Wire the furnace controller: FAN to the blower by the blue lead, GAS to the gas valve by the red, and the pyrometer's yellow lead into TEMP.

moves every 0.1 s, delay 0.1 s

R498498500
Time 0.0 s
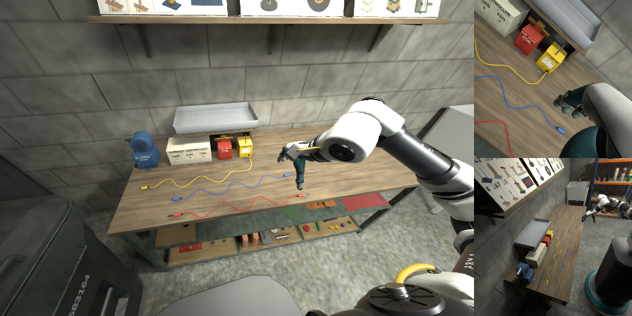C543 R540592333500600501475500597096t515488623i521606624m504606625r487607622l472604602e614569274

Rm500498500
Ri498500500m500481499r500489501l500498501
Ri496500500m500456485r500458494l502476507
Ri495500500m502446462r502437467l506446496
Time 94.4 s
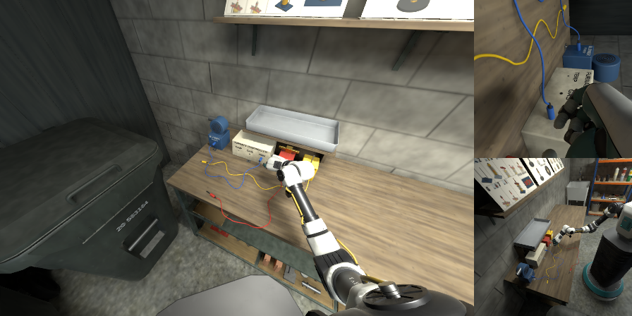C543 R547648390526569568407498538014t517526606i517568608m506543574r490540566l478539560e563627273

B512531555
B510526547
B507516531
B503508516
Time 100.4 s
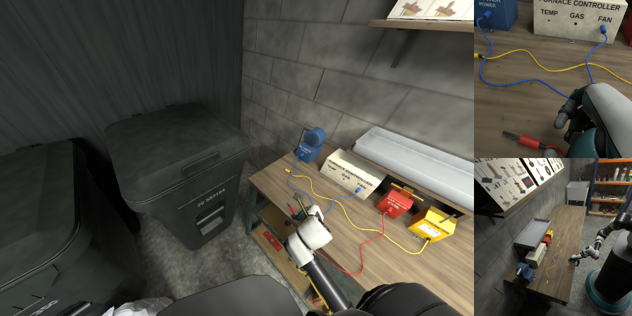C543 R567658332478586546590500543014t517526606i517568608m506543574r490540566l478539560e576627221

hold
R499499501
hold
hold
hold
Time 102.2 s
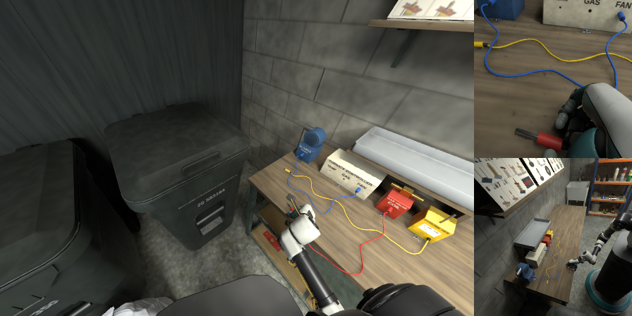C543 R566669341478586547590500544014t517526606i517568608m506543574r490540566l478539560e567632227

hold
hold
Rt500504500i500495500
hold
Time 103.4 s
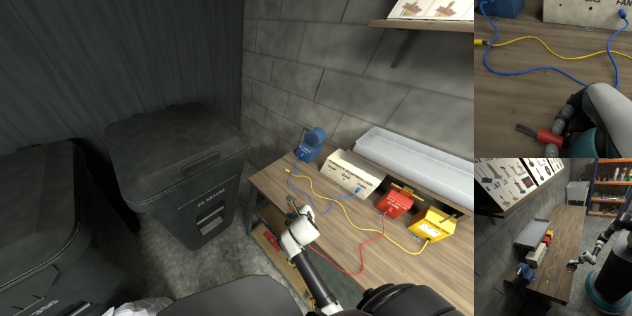C543 R566670341478585547590500543003t517532606i518558609m506543574r490540566l478539560e567632227

R499499500t501508496m500500497r500500497l501500497
Rt501503499i501496498m500500497r500500497
Rt500502499m500500497r500500497l501500497
Rt500501499i500496498m500500497r500500497
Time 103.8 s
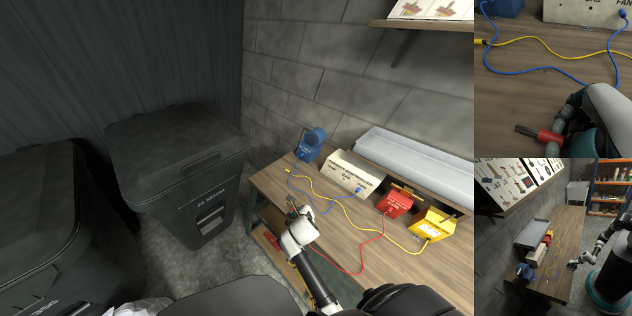C543 R566670341478585547590500543001t518534605i519558607m506543570r490540562l479539556e567632227

Rm500500497r500500497l500500498
Rt500501499m500500497r500501497l500500498
Rm500500497l500501498
R499498500
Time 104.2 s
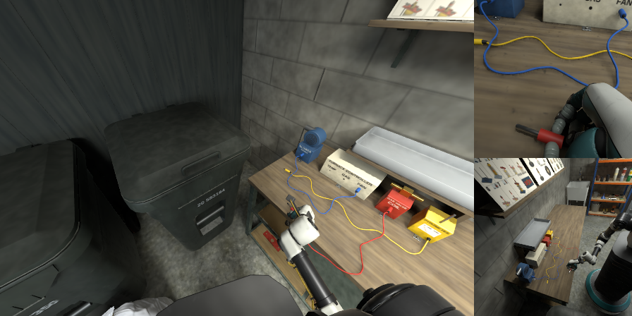C543 R566670341478585547590500543002t518534605i518558608m506543566r490540559l479539554e567632227

R500492500m500501498r499501498l500501499
R500485501
R502476502
R505470503500501501500m500501499r500502499l500501499
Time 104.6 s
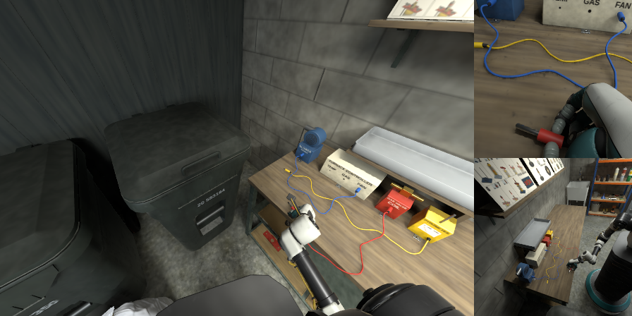C543 R566667341478585547590500543002t518534605i518558608m506544564r490542556l479540552e568632227

R511466505501506502500
R517467507501512504500
R520472509501517506500
R522478510501519507500
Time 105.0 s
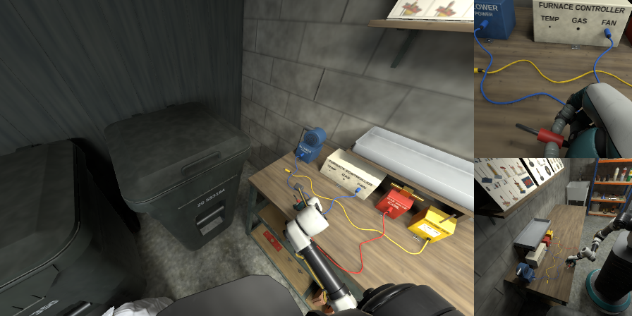C543 R571655343479584550593502536003t518534605i518558608m506545563r490543556l478541551e577628232

R523484510501519506500i501495497
R523488509501518506500
R523492509501519506500
R523494509501519507500
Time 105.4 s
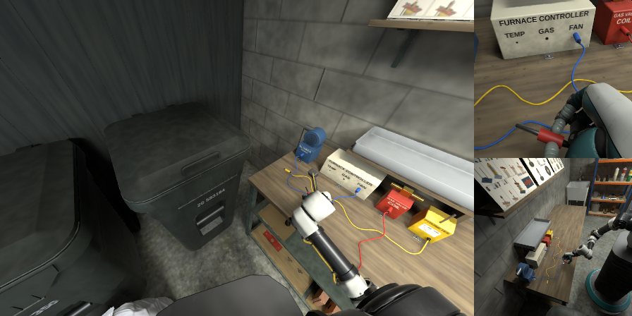C543 R581648346485581556599511510003t518534605i518558607m506545563r490543556l478541551e586624241

R522496510502518507500
R522498510502518506500
R521500510501519506500
R521500510501519506500
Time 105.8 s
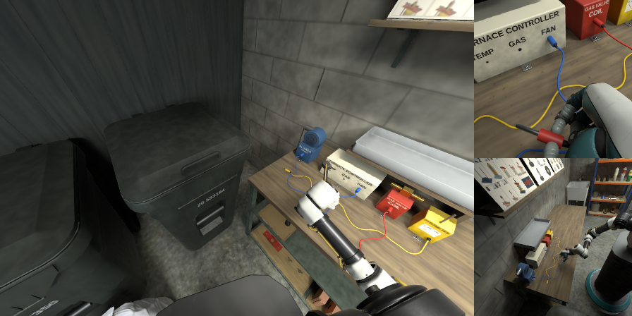C543 R591647350493579561596521484003t518534605i518558607m506545563r490543556l478541551e590620249

R521500511501519506500
R521502511501519507500
R522503512501519507500
R523504512502518506500
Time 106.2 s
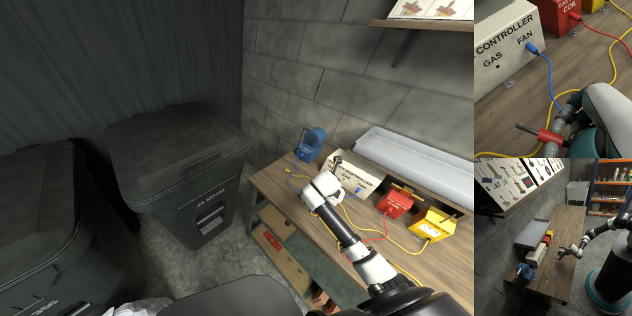C543 R601648354502578563586531459003t518534605i518558607m506545563r490543556l478541551e590619257

R524506513502518506500
R524508513501519507500
R526509515501518507500t499502499
R527510516501517506500t499504498i501494496
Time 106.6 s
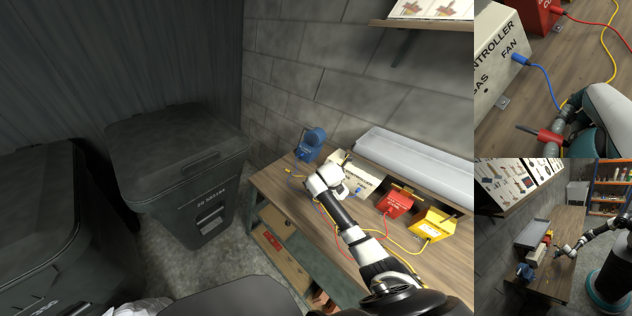C543 R611651360512577563569539439003t518534605i518558607m506545563r490543556l478541551e588617266

R527511517501511503500t500505498i502493496
R526512516501505501500t501506497i502492495
R521511512t501507497i502491495
R514508509i501490495
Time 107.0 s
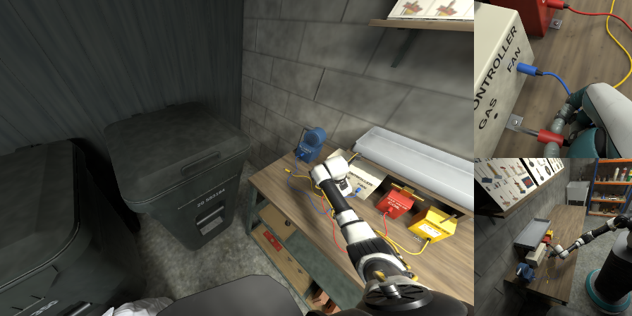C543 R623657366517577561555544429002t517534605i519558607m506545563r490543556l478541551e584615277

R506503504t501509496i501489494
hold
Rt501506497i502492496l500501500
Rt500503499i501494498
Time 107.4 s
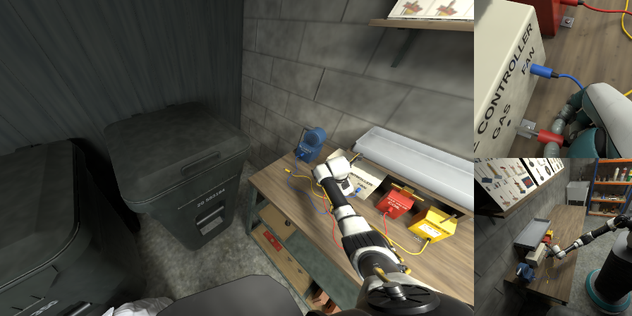C543 R627660369517577562555544429002t517534606i518557607m506545563r490543556l478541551e582614280

hold
hold
hold
R500497498
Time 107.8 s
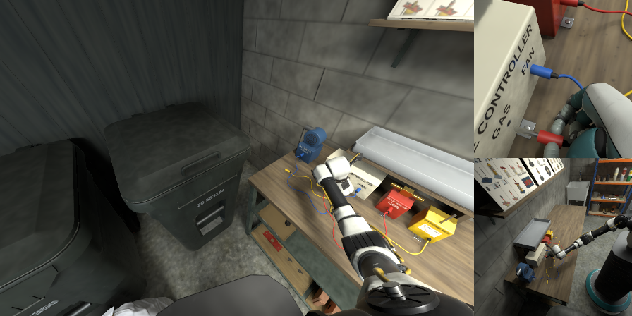C543 R627660369518577562556544429002t517534606i518557608m506545563r490543556l478542551e582614280

hold
hold
hold
R500498500499503501500
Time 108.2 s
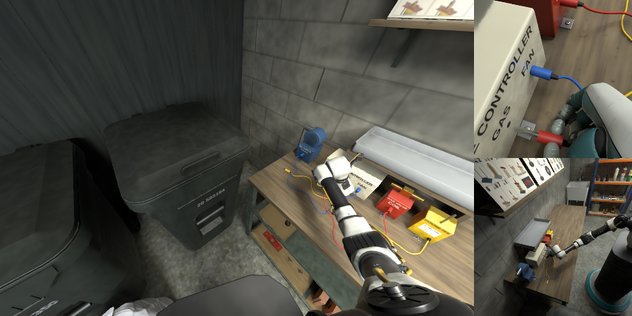C543 R627659369518577562556544429002t517534606i518557608m506545563r490543556l478542551e583614280

R501498502498506503500
R501498502498505503500
R501498501
R501498500499501500500
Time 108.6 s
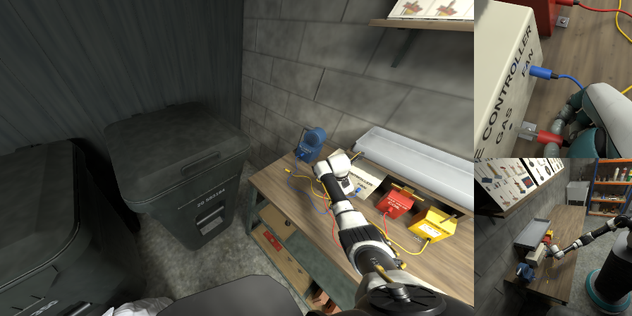C543 R628660369519579559550544425002t517534606i518557608m506545563r490543556l478542551e581613283

R502497502500501500500
R503497502
R503497502
R504497502
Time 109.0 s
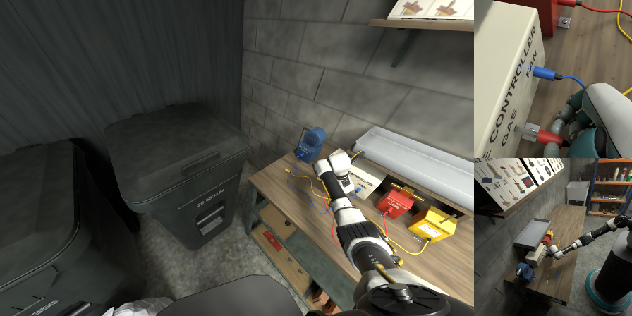C543 R629660370519579558549544425002t517534606i518557608m506545563r490543556l478542551e580612286

R504497502
hold
hold
hold
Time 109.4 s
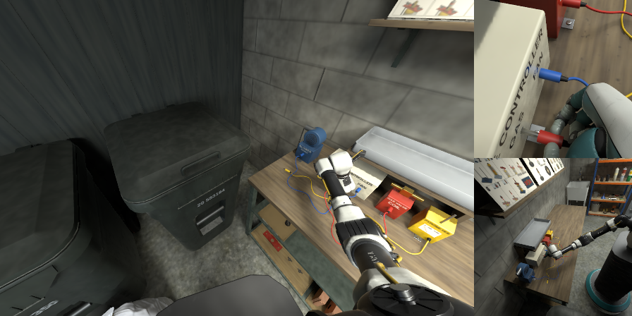C543 R630659371519579558549544425002t517534606i518557608m506545563r490543556l478542551e580610287

R501497500t501505498i501493496
R503497502t502506497i502492495
R504497503
R505497503
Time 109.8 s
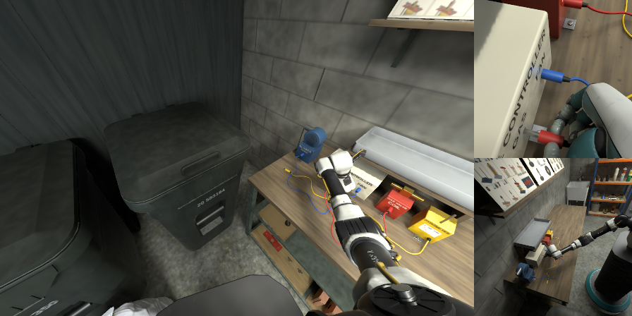C543 R631659372519579558549544425002t517534606i519557608m506545563r490543556l478542551e579610289

R506497503t502508497i502490495
R505497503t502510496i502489494
R505497503t502511494i501487492
R506496504t502513494i500486491
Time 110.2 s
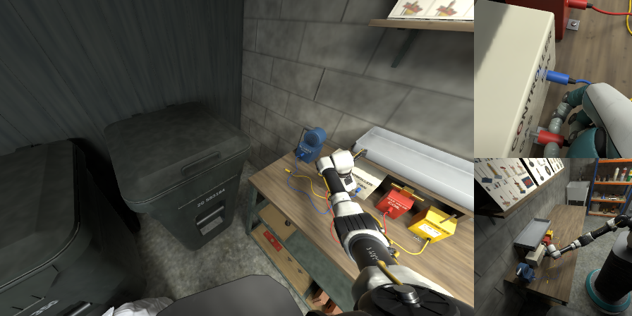C543 R633660373519579558549544424002t517534606i522557608m506545563r490543556l478542551e579609291

R507496505t503514492i499484489
R507496506t505514493
R506497505
R507498505
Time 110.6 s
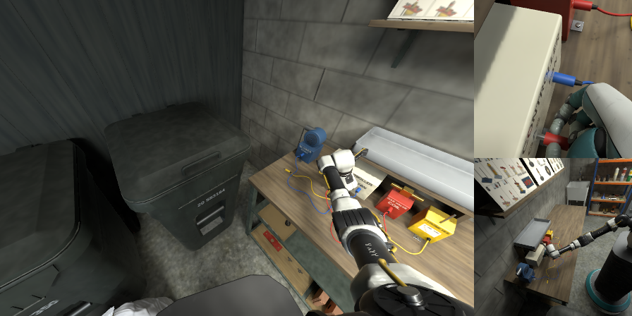C543 R635659375519579558549544424002t515534606i519558608m506545563r490543556l478542551e578607294

R507497505
R506497505
hold
hold
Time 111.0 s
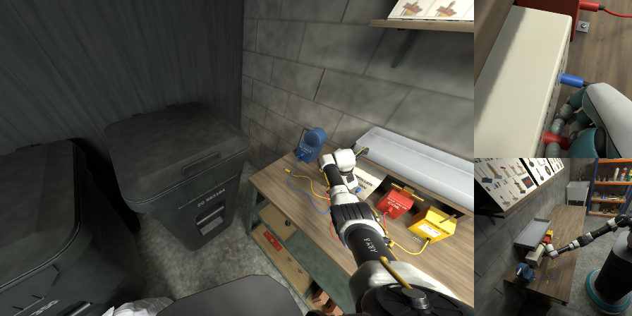C543 R637659376519579558549544424002t516535606i519558608m506545563r490543556l478542551e577604297

R501497500
R499497499
R497497497
R495497496
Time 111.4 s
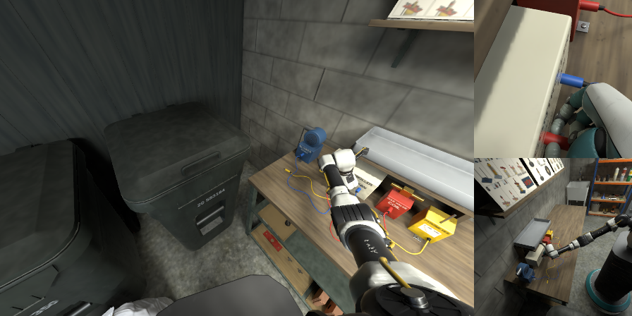C543 R636659376519579558549544425002t516534606i519557608m506545563r490543556l478542551e577605296

R495497496t504512494i502486492
Rt504511495i502488493
Rt504512493i502487491
Rt503514492i502486490
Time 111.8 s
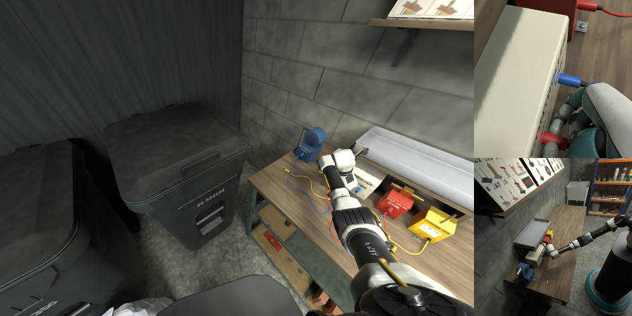C543 R635659375519579558549544425002t518534607i519557609m506545563r490543556l478542551e577606294

Rt503515492i503485490
Rt501508496i501492495
Rt499500500i500499500
Rt500498500i500502500
Rt500495501i500504500
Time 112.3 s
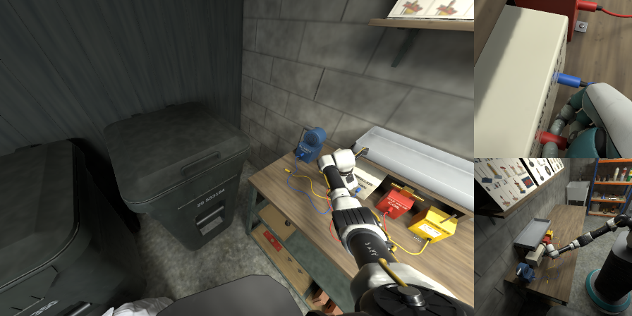C543 R635659375519579558549544425003t518534607i518557609m506545563r490543556l478542551e577606294

Rt499490501i499511499m500499503r500499502l500499501
Rt499493501i499511499m500499506r500496504l501498505
Rt499498499i499506499r500499505l500499503
Rm500500506r500499503l501499505
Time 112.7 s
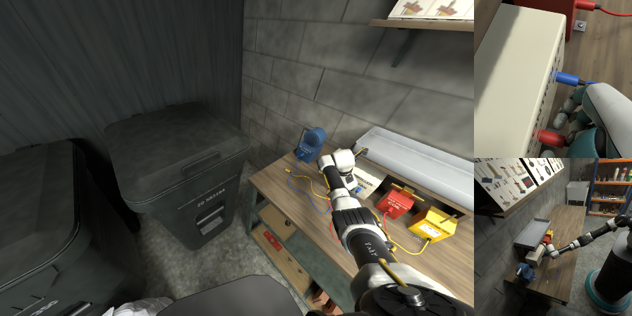C543 R635659375519579558549544425017t518525608i517569608m506544567r490541559l478541554e577606294

R497494497i500499500m500500505r500501504l500500503
R494489495i500499500m500499505l500500502
R491483492r500500503l500500502
R487479488m500500501
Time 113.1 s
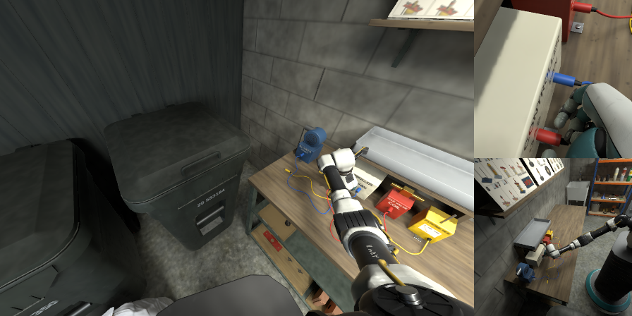C543 R634657374519579558549544425015t517526606i517568608m506543574r490541563l478540557e578607292

R485478486r500500502
R483481486r500499502l501499501
R487485489
R493492494
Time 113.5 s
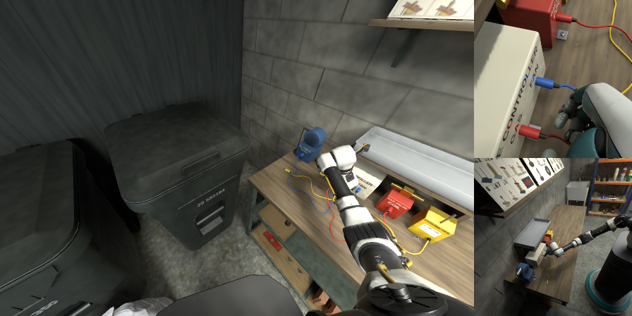C543 R627649369519579559549544425014t517526606i517568608m506544574r490541566l479540559e583610285

hold
hold
hold
R492495498500497499500
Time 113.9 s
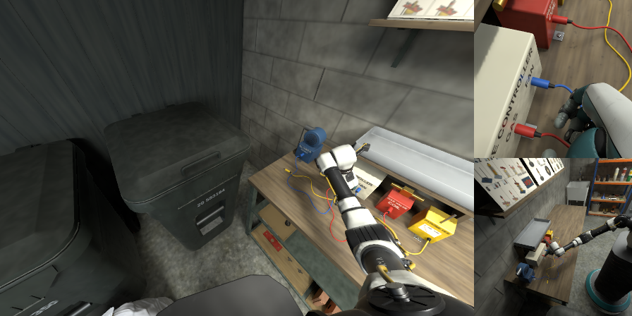C543 R627649369519579558549544425014t517526606i517568608m506544574r490540566l479539559e585610283

R484493498500493498500
R479492498500488497500
R479492500500485496500
R480493502500483495500
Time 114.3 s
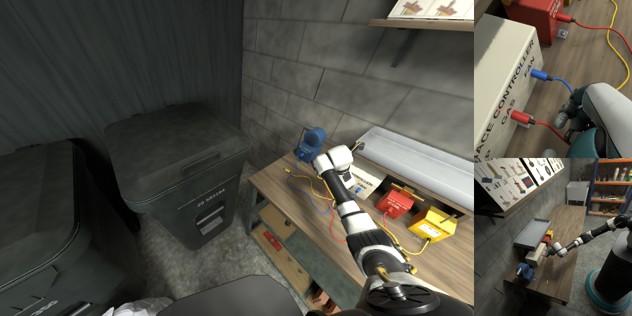C543 R621646369515578560559542431014t517526606i517568608m506544574r490540566l479539559e585612280

R481495504500482494500
R482497506500481494500
R483497507501481495500
R484497506501481495500
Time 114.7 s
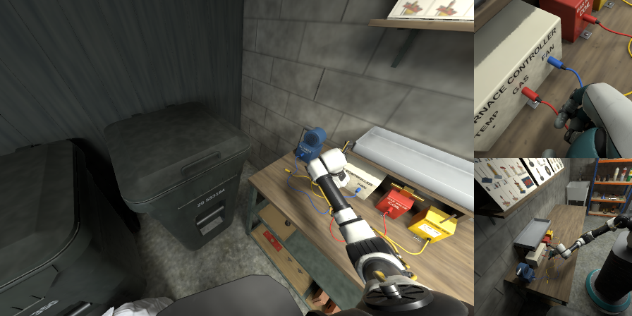C543 R613645372505578563578536449014t517526606i517568608m506544574r490540566l479539559e584615276

R485498505500482494500
R486498506500481494500
R486498507500481495500
R487498507500481495500
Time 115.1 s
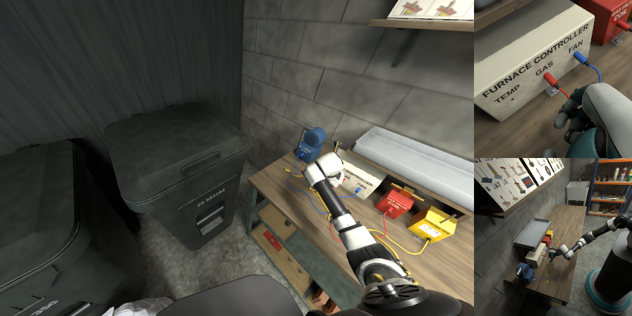C543 R607645375494578562592529472014t517526606i517568608m506544574r490540566l479539559e584617273

R487500507500482495500
R487500507501482494500
R486500508501481494500
R487500509500481495500
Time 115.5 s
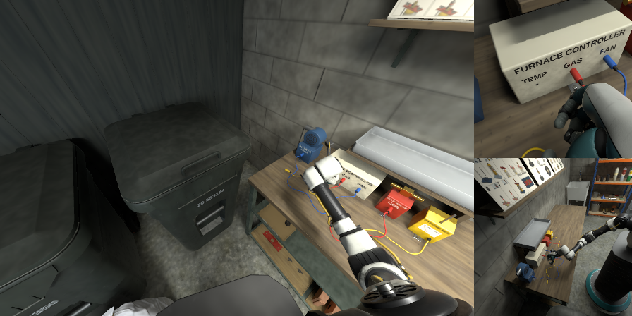C543 R601646378484579559598522498014t517526606i517568608m506544574r490540566l479539559e584618270

R488501509500482495500
R487502509501482495500
R487502509501481495500
R486502510500481494500
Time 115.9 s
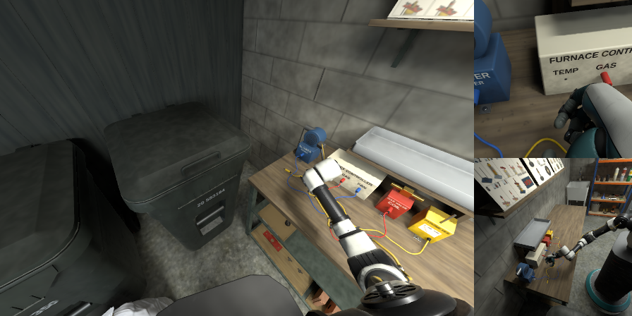C543 R596647383474580554596515524014t517526606i517568608m506544574r490540566l479539559e584619270

R486503511500481494500
R485505510500482495500
R486505510500482495500
R486506510501482494500
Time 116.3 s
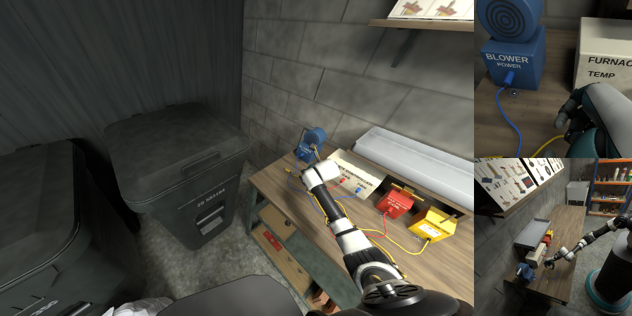C543 R590649387467583545587508549014t517526606i517568608m506544574r490540566l479539559e582619271

R485507511501482495500
R484509511500483495500
R484511512500485495500
R485514510500491497500
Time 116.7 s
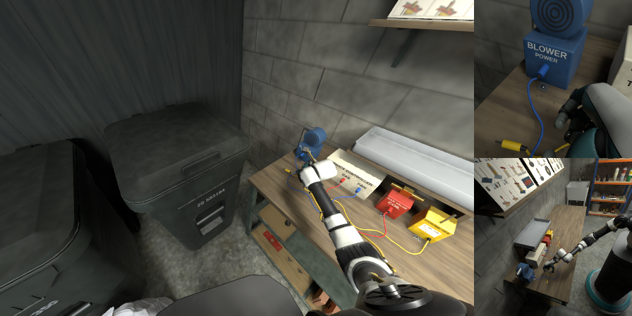C543 R583653392464586536572501569014t517526606i517568608m506544574r490540566l479539559e578620275

R487516508
R491510504
hold
hold
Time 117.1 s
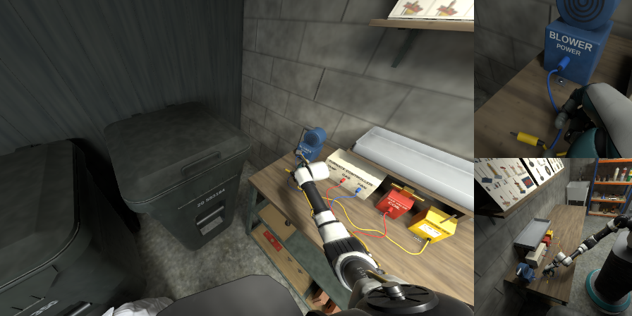C543 R579659395463586534568500573014t517526606i517568608m506544574r490540566l479539559e572621278

hold
hold
R495502506501499500500
R491506512501499501500
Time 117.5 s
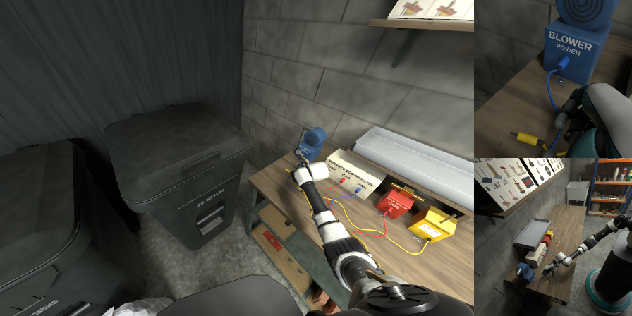C543 R579659395463586534568500573014t517526606i517568608m506544574r490540566l479539559e572622279

R489511516501499501500
R490515515501499501500
R493516509
R496515503
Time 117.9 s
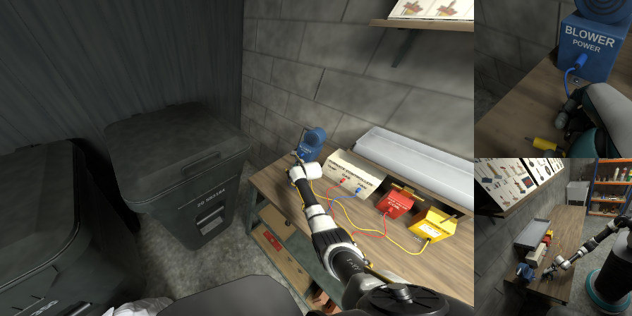C543 R575665402461585535567500574014t517526606i517568608m506544574r490540566l479539559e565620285

R499510500
R499507499
hold
R499500499
